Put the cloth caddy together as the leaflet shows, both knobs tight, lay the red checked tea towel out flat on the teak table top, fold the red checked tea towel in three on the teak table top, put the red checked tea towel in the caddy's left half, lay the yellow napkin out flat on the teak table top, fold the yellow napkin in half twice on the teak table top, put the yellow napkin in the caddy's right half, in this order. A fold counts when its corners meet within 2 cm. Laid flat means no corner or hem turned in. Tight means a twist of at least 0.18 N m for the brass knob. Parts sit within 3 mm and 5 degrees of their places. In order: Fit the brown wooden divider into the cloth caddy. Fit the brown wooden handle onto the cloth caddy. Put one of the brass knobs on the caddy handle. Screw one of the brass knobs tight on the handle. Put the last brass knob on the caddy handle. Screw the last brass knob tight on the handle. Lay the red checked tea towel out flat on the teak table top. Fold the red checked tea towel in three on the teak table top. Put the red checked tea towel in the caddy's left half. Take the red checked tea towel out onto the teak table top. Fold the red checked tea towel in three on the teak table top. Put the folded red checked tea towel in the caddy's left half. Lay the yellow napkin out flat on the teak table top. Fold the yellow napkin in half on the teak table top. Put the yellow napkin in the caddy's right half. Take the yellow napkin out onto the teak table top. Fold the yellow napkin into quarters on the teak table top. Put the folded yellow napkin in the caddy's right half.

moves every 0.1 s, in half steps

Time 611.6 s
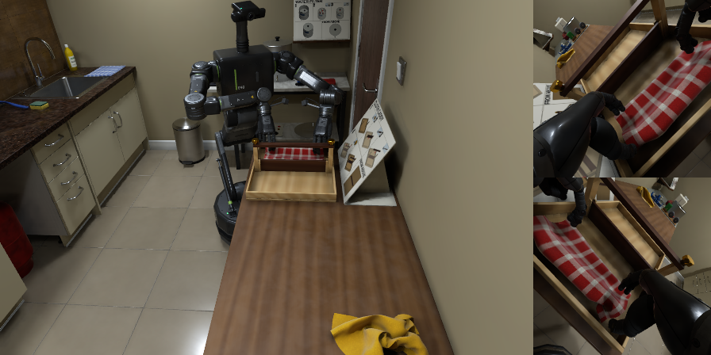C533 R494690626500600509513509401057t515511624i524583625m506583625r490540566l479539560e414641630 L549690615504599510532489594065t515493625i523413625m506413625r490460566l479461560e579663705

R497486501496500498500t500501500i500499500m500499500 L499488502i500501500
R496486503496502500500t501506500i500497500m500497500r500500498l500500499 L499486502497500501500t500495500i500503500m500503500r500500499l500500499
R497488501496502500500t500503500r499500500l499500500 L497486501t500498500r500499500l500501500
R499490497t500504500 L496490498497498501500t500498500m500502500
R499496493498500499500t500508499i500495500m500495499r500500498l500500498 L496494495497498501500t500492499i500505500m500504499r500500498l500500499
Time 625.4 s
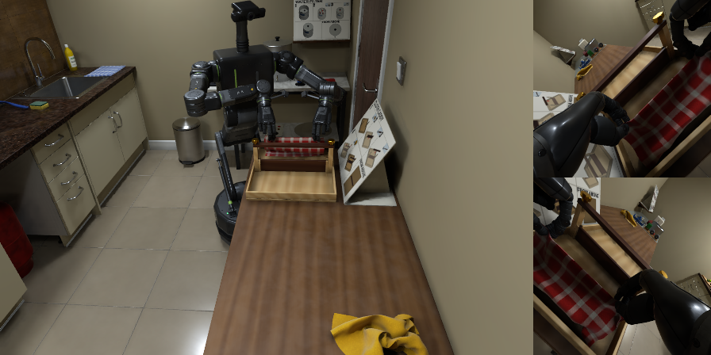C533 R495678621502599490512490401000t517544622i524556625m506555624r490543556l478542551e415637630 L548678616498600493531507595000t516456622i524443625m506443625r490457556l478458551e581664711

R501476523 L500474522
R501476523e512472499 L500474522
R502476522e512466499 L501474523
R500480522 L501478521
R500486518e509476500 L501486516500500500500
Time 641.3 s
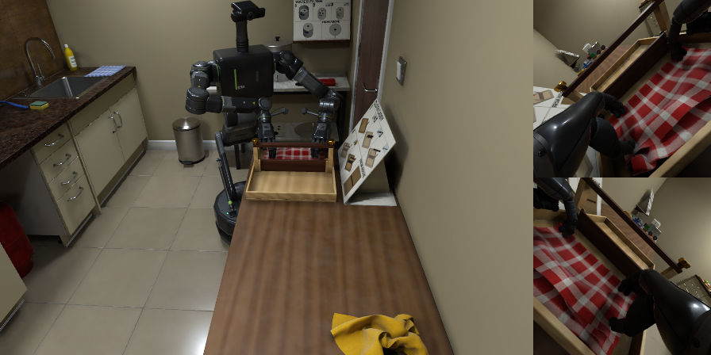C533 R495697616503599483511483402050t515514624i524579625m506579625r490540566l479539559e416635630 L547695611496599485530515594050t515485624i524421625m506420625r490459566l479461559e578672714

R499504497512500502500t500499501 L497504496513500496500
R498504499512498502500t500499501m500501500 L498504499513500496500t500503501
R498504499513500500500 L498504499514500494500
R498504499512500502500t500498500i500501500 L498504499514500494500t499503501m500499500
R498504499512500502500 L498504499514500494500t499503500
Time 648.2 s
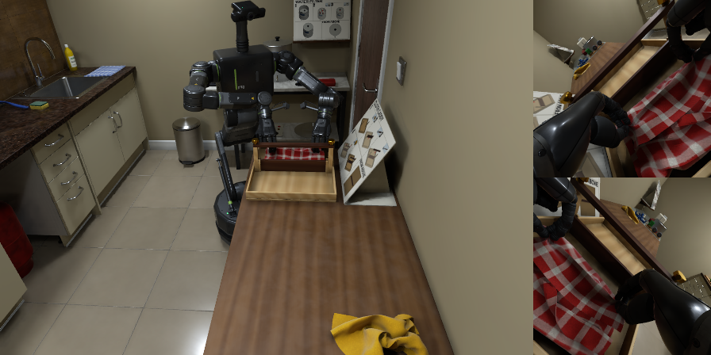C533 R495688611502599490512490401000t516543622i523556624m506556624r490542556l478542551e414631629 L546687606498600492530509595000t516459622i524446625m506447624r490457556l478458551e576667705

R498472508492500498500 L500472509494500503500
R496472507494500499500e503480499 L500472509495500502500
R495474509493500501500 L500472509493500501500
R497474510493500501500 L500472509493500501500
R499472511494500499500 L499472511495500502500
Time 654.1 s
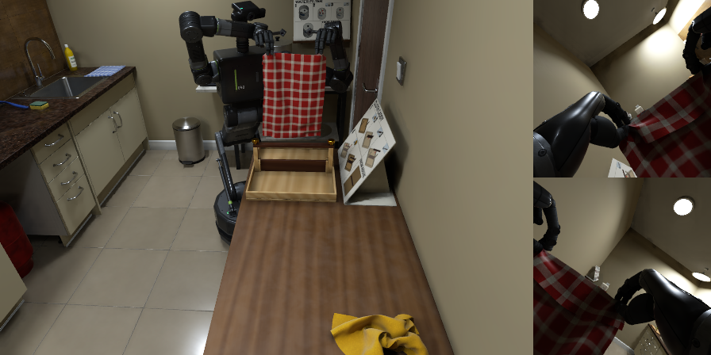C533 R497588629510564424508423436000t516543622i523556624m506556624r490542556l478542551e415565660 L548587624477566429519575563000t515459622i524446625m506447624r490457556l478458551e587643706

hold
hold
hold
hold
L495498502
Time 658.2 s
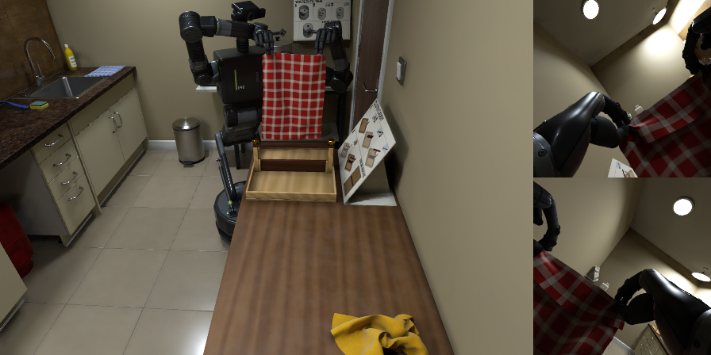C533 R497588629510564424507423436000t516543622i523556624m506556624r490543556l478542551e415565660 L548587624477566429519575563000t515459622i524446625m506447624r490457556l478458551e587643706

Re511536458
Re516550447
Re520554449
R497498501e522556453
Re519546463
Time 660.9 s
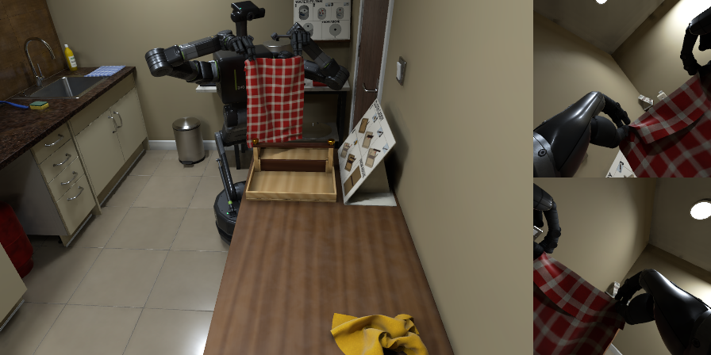C533 R478590616538562432529422444000t516543622i523556624m506556624r490543556l478542551e380595643 L526589630504564423496577564000t515459622i524446625m506447624r490457556l478458551e579636693

R474500489498486499500 L473500508500488500500
R481500493498490499500 L483500507500490500500
R490498497 L490500506
R497498501500498500500
hold
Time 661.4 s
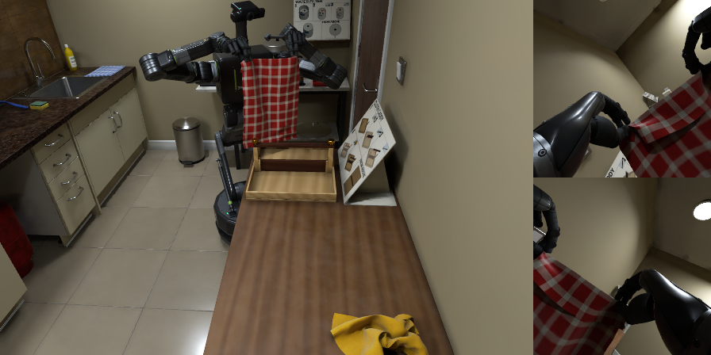C533 R475590614542562434532421447000t516543622i523556624m506556624r490543556l478542551e372600645 L523590631508564424492577563000t515459622i524446625m506447624r490457556l478458551e575633689

hold
hold
hold
hold
R503498504 L501498503
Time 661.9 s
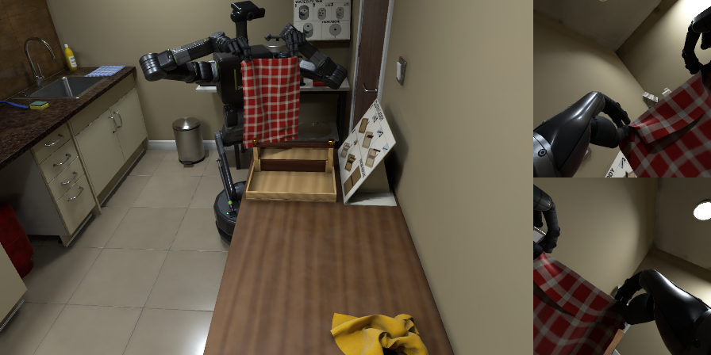C533 R475590614542562434532421447000t516543622i523556624m506556624r490543556l478542551e372600645 L523590631508564424492577563000t515459622i524446625m506447624r490457556l478458551e575633689

hold
hold
L501498503
hold
hold
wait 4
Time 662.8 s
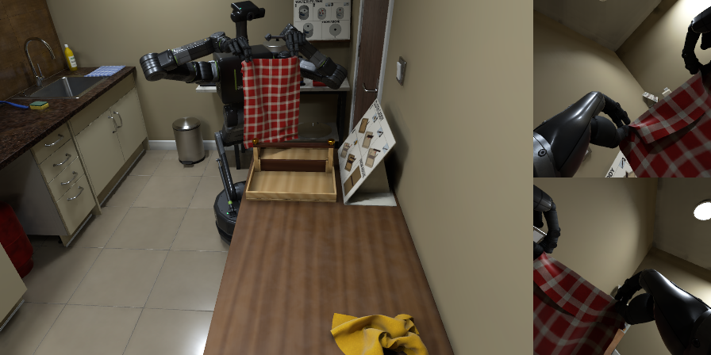C533 R476590614542562434532421447000t516543622i523556624m506556624r490543556l478542551e372600645 L523590631508564424492577564000t515459622i524446625m506447624r490457556l478458551e576633689

Re513524484
Re525548470
Re533562463
Re539562464
R501496503e544564467
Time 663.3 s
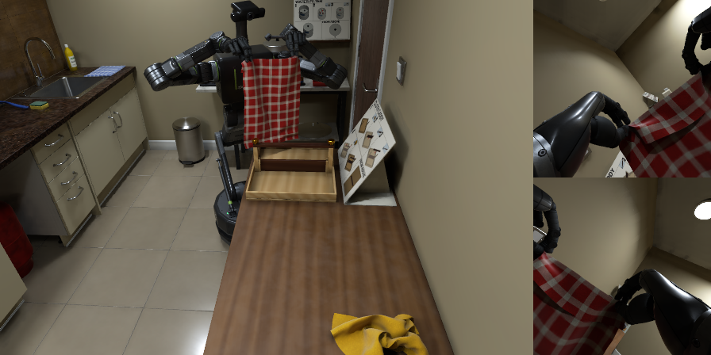C533 R476590614542562434532421447000t516543622i523556624m506556624r490543556l478542551e377610639 L523590631508564424492577564000t515459622i524446625m506447624r490457556l478458551e576633690

Re558578463
Re564582464
Re561570473
Re567568479
Re574566484
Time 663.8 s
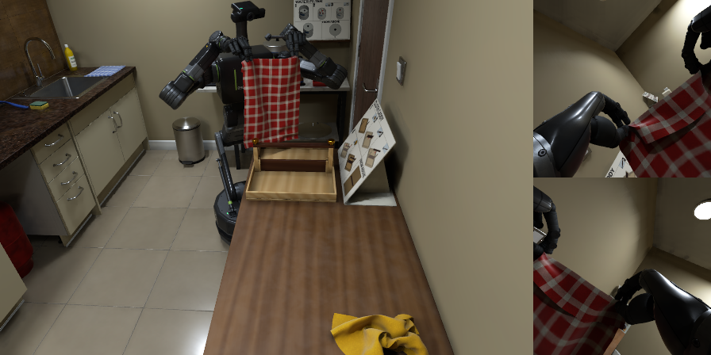C533 R476590614542562434532421447000t516543622i523556624m506556624r490543556l478542551e392628631 L523590631508564424492577564000t515459622i524446625m506447624r490457556l478458551e575633689

Re578566489
Re573556493
hold
hold
hold
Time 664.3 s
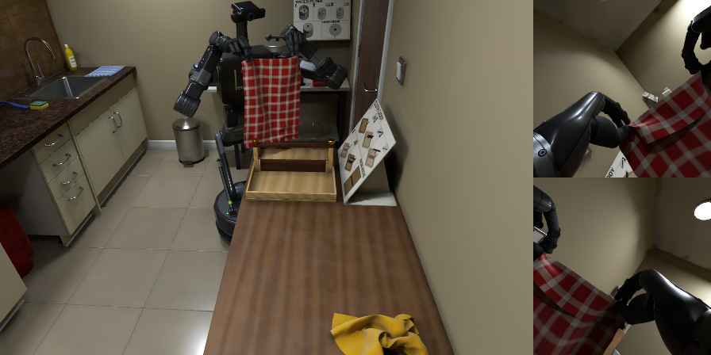C533 R476590614542562434532421447000t516543622i523556624m506556624r490543556l478542551e405638630 L523590631508564424492577564000t515459622i524446625m506447624r490457556l478458551e575633689

R496498503
hold
hold
hold
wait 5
B499496503
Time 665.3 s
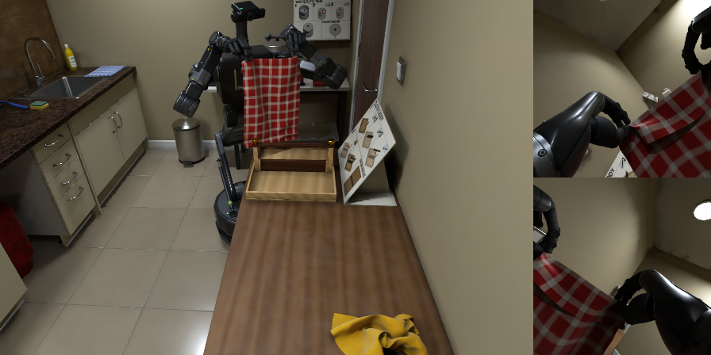C533 R476590614542562434532421447000t516543622i523556624m506556624r490543556l478542551e405638630 L523590631508564424492577563000t515459622i524446625m506447624r490457556l478458551e575633689

B497487509
B494475516
B491464523
B490456529
B488448534
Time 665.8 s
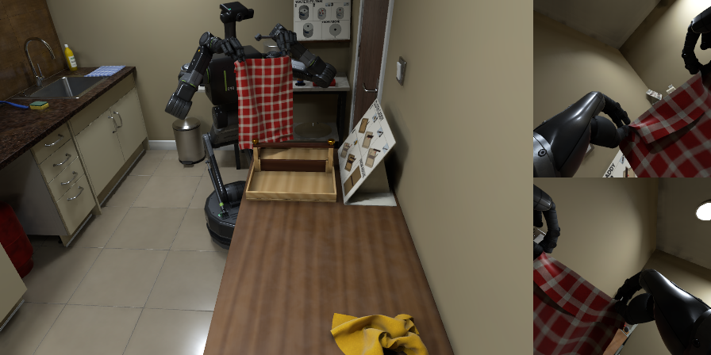C533 R467590614547562437536421450000t516543622i523556624m506556624r490543556l478542551e396638625 L513589635515564424487577562000t515459622i524446625m506447624r490457556l478458551e563633695

B487443538
B487439541
B487437542
B486437542
B487440540
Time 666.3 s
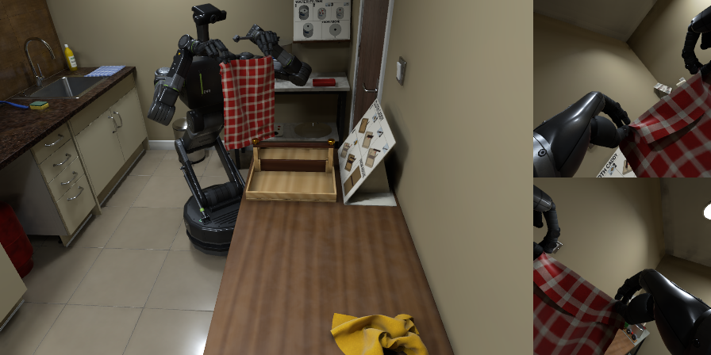C533 R452590611557562445543421456000t516543622i523556624m506556624r490543556l478542551e381638611 L495590639526564428477577560000t515459622i524446625m506447624r490457556l478458551e535633707

B488445536
B489451532
B490459528
B492468522
B495479514
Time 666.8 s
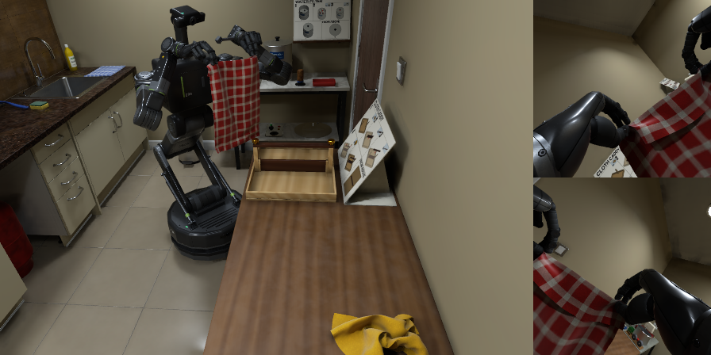C533 R442590608562562452548421461000t516543622i523556624m506556624r490543556l478542551e371638599 L481590640534564431471577557000t515459622i524446625m506447624r490457556l478458551e512633713

B498490507
B500494504
B502490508
B504480515
B506470522
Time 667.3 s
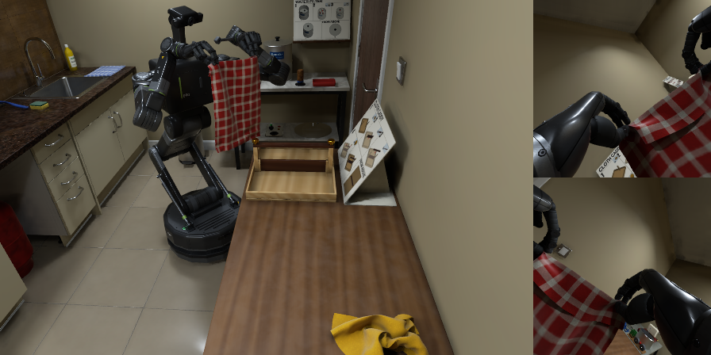C533 R443590606564562454550421463000t516543622i523556624m506556624r490543556l478542551e370638594 L481590640536564432469577556000t515459622i524446625m506447624r490457556l478458551e507633712

B508460528
B510453533
B511447539
B512443543
B514439546
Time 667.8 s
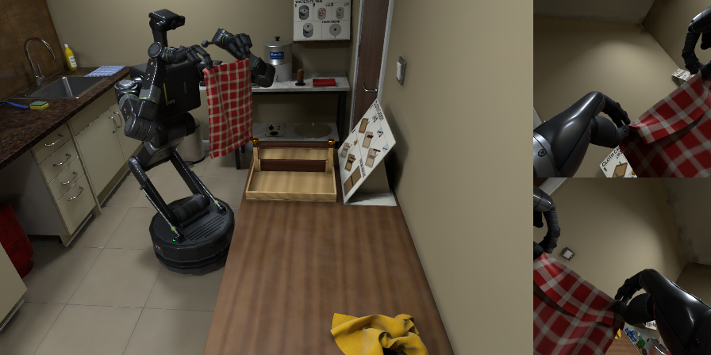C533 R440590592570562464554421470000t516543622i523556624m506556624r490543556l478542551e370638572 L473590630546564438461577551000t515459622i524446625m506447624r490457556l478458551e490633707

B514438546
B514437546
B514439545
B513441543
B512445540
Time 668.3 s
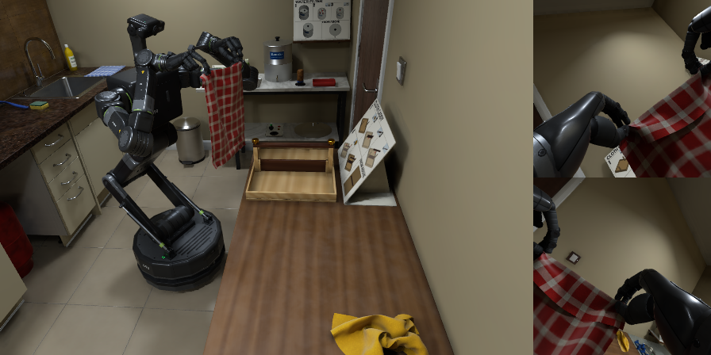C533 R440590574575562476558421480000t516543622i523556624m506556624r490543556l478542551e375638543 L466590617556564447453577544000t515459622i524446625m506447624r490457556l478458551e470633697

B511451536
B509458531
B507465526
B505474519
B503484512
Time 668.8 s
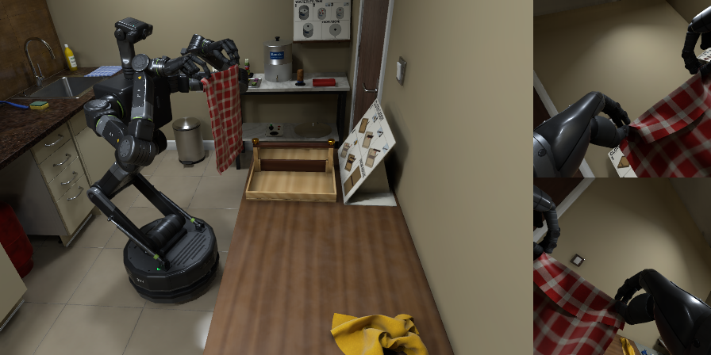C533 R442590564577562484560421485000t516543622i523556624m506556624r490543556l478542551e381638526 L463590610561564453449577539000t515459622i524446625m506447624r490457556l478458551e458633689

B501493505
B501495503
B502488506
B504478510
B507469514
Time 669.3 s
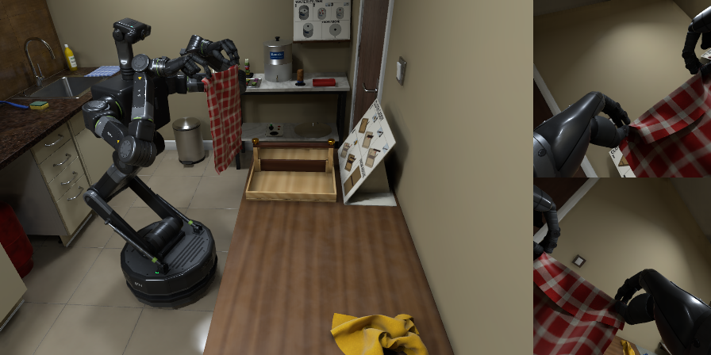C533 R442590562577562485561421488000t516543622i523556624m506556624r490543556l478542551e382638520 L463590608562564454448577537000t515459622i524446625m506447624r490457556l478458551e455633685

B509460518
B510453522
B511447525
B513443528
B514439530
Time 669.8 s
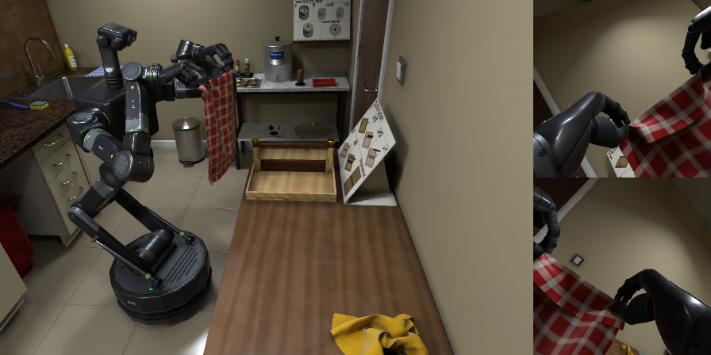C533 R443590542578562493561421493000t516543622i523556624m506556624r490543556l478542551e387638497 L459590590566564460445577532000t515458622i524446625m506447624r490457556l478458551e445633668

B514437530
B515436530
B515436531
B514438530
B513441528
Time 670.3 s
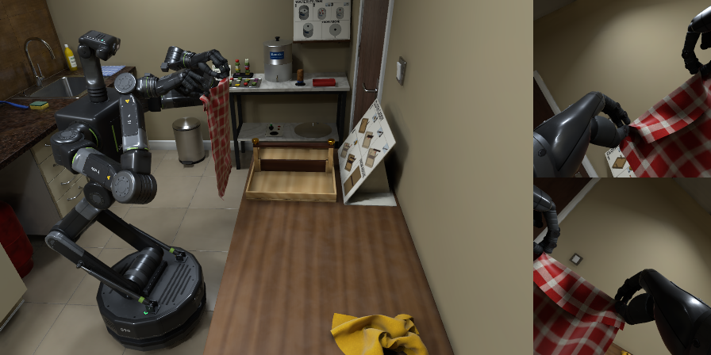C533 R447590519579562502562421500000t516543622i523556624m506556624r490543556l478542551e396638468 L457590568570564468441577526000t516458622i524446625m506447624r490457556l478458551e434633645

B512446526
B511452523
B509458520
B507466516
B506474512
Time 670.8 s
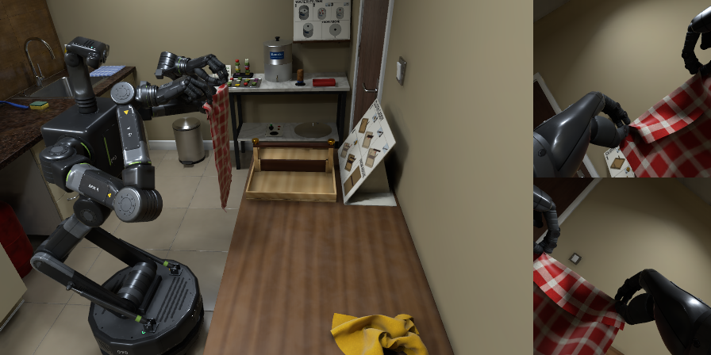C533 R451590503578562508562421505000t516543622i523556624m506556624r490543556l478542551e405638448 L457590553572564474440577521000t516458622i524446625m506447624r490457556l478458551e428633628

B504483508
B501492504
B503495501
B510491501
L501498498 B518482502
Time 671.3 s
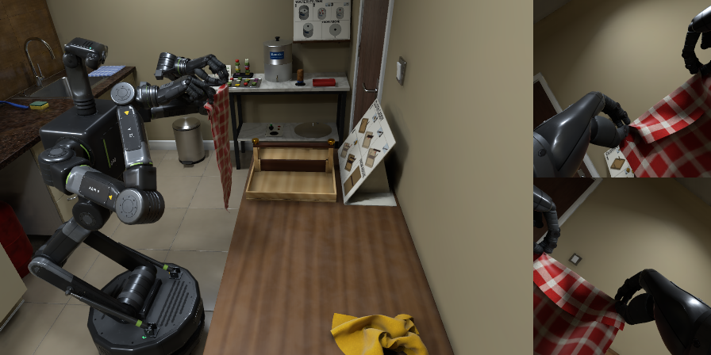C533 R453589501578561509561421506000t517543622i523556624m506556624r490543556l478542551e409638443 L459589551573563474440577520000t516458622i524446625m506447624r490457556l478458551e429633622

B525473502
B533466503
B538461504
B541457504
B544455504
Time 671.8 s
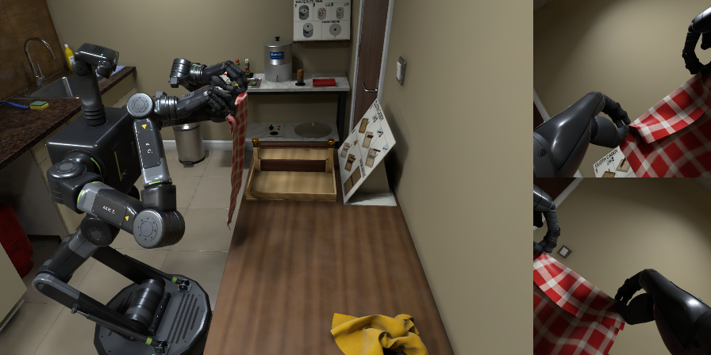C533 R472590478578562510561421506000t517543622i523556624m506556624r490543556l478542551e426638422 L477590528573564476439577519000t516458622i524446625m506447624r490457556l478458551e444633602

B545455505
B545454505
B542456504
B539459503
B534465503
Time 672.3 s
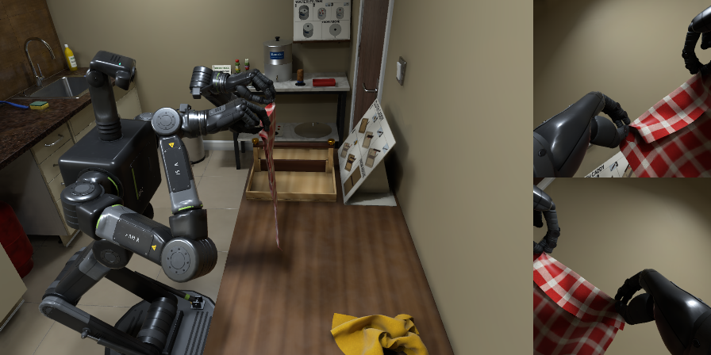C533 R493590453578562512561421507000t517543622i523556624m506556624r490543556l478542551e448638397 L498590503573564477439577519000t516458622i524446625m506447624r490457556l478458551e463633577

B529471503
B522478503
B513487502
hold
hold
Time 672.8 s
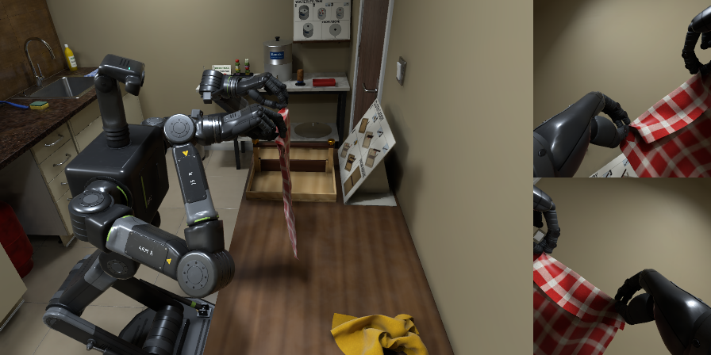C533 R501590445578562512561421508000t517543622i523556624m506556624r490543556l478542551e459638387 L505590495573564477439577518000t516458622i524446625m506447624r490457556l478458551e472633567

hold
hold
hold
hold
hold
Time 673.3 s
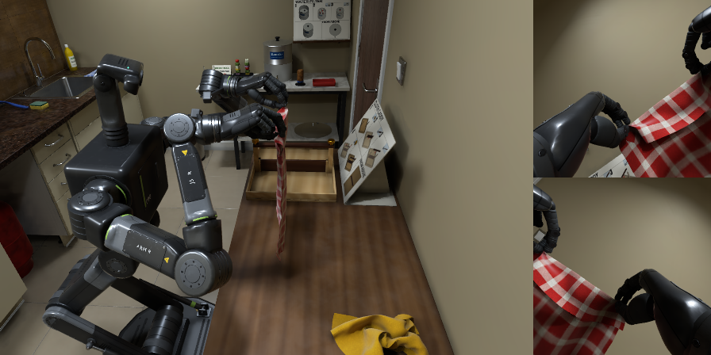C533 R501590445578562512561422508000t517543622i523556624m506556624r490543556l478542551e458638387 L505590496573564477438577518000t516458622i524446625m506447624r490457556l478458551e472633567

hold
hold
hold
hold
hold
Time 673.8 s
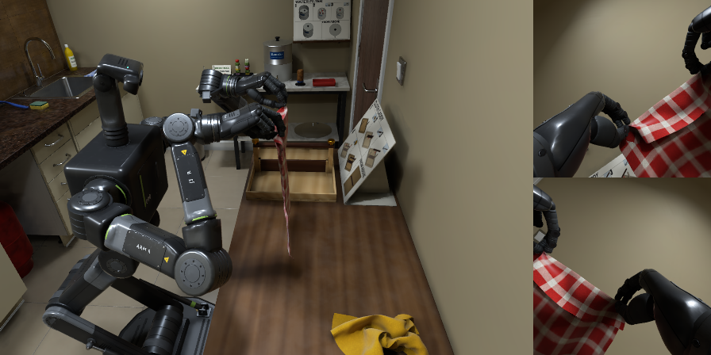C533 R501590446578562512561421508000t517543622i523556624m506556624r490543556l478542551e458638387 L504590496573564477439577518000t516458622i524446625m506447624r490457556l478458551e472633567

hold
hold
hold
hold
hold
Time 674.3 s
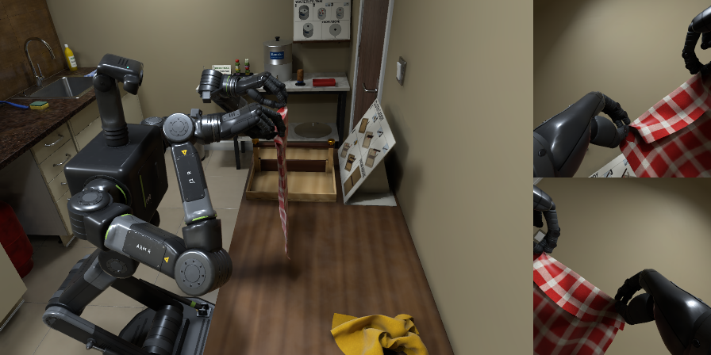C533 R501590446578562512561421508000t517543622i523556624m506555624r490543556l478542551e458638387 L504590496573564477439577518000t516458622i524446625m506447624r490457556l478458551e472633567

hold
hold
hold
hold
hold
